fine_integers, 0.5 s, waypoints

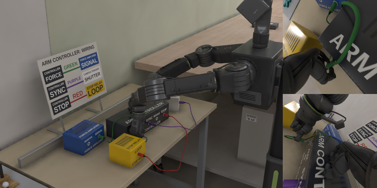R 602 118 919, 7 11 -99, 51 85 13, 14, tips 14 21 90, 14 58 92, 5 37 63, -8 33 55, -18 33 50. L 512 212 856, -16 -48 -86, -9 -86 50, 3, tips 15 -28 91, 15 -49 91, 6 -38 53, -8 -37 46, -18 -35 42. Base. Camera -336 1501 1736, 50 -77 -39, -84 -54 -1
60249,11815,91912,8330,29844,1972,1409,1410,2057,9001,1416,5799,9155,511,3653,6252,-808,3323,5533,-1819,3303,4971,51202,21220,85559,26125,-1791,-1788,324,1471,-2772,9054,1532,-4912,9067,554,-3799,5267,-824,-3650,4649,-1842,-3539,4219,0,0,0

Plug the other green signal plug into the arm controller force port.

60217,11771,90791,8295,29864,2080,1814,1482,1681,9389,1424,5867,9175,511,3701,6292,-812,3326,5533,-1726,3238,4996,52694,21135,85450,26144,-1756,-1901,0,1587,-3883,8507,1735,-3968,8526,556,-3801,5260,-831,-3665,4626,-1814,-3541,4219,0,8,5
